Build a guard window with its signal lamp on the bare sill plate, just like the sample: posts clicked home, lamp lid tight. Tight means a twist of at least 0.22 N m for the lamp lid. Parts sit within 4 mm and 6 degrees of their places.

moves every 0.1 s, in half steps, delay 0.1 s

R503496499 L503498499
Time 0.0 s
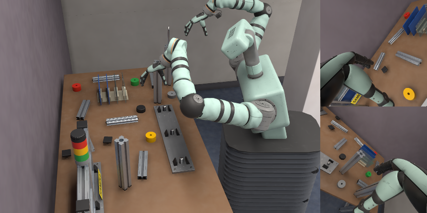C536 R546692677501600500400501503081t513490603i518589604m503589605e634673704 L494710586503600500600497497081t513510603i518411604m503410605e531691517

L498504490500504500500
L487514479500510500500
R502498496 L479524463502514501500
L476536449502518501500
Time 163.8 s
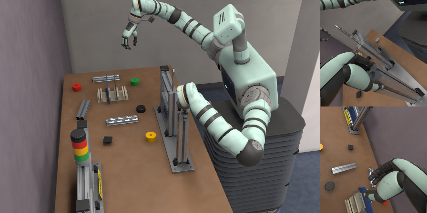C536 R467694644514597518425523438022t510522604i518557605m503556605e520677703 L523720539501600501518501402029t511475606i521434608m502434609e577707471

L503502493502500501500
L501504494502500501500
L502504496502500501500
L503506499
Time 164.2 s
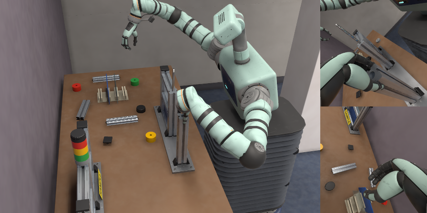C536 R467694644514597518424523438022t510522604i518557605m503556605e520677703 L523722538501600504518503402029t511475606i521434608m502434609e579708471

L503506499
L502506501
L502506501
L502508501
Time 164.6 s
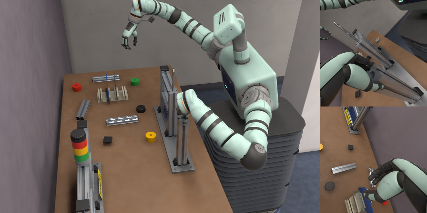C536 R467693644514597518424522438022t510522604i518557605m503556605e520677703 L523724538501600504518503402029t511475606i521434608m502434609e579709471

L502512501
L501516498
L499518497
L499496497
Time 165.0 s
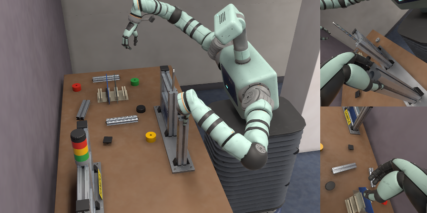C536 R467693645514597518424522438022t510522604i518557605m503556605e520678703 L523725538500600504518503402029t511475606i521433608m502433609e579710471

hold
hold
hold
hold
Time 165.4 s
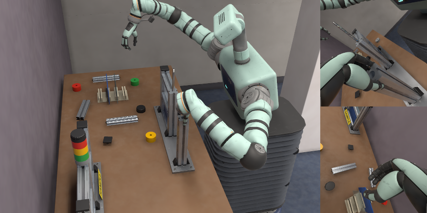C536 R467694645514597518424522438022t510522604i518557605m503556605e520678703 L523724538501600503518503402029t512475606i522433608m503433609e579709471

hold
L502498496500500500500t496507499i501495500m500493500
Lt494520498i501491500m500488500
Lt494523498i500487499m500485499
Lt493531497i499489498m500490499
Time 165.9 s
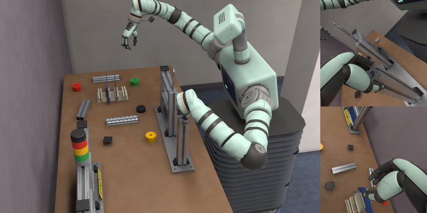C536 R467694645514597518424522438022t510522604i518557605m503556605e520678703 L523725538501600504518503402041t512478605i522425608m502423609e579710471

L501498494500500500500t495526497i499499499m500501499
Lt496524497m500506500
Lt498508498i499496499m500506499
Lt498500500i498491498
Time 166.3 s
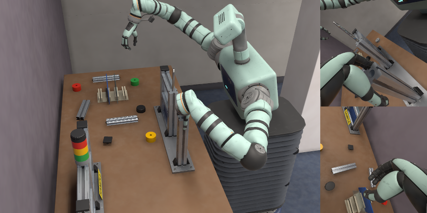C536 R467694644514597519425523438022t510522604i518557605m503556605e520677703 L523725537501600504518504402067t507503602i521423608m503425608e579710471

L504498502t498496501
Lt499494501i498494498m501500499
Lt500495501m501499499
Lt500496500
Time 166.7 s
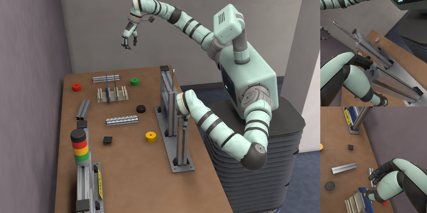C536 R467693644514597518424523438022t510522604i518557605m503556605e520677703 L523725537501600504518503402065t505499604i519417606m503426607e579710471

Lt500497500m500499499
hold
L502498501
hold
L502498501
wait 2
R498516490499492502500t503495500i500505500m500506500 L501478503
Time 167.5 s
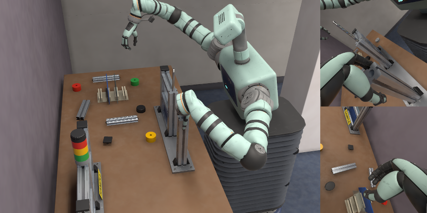C536 R467694644514597518424523438022t510522604i518557605m503556605e520677703 L523725537501600504518503402062t505496604i518419607m503425606e579710471

R493536480497482503500t503489500i500511500m500511500 L501458503
R489552469495474502500t503484500i500516500m500516500 L501446503500496500500
R486568461494468504500t501484500i500516500m500516500 L497442501500490500500
R485586453492462503500 L483444499501478498500
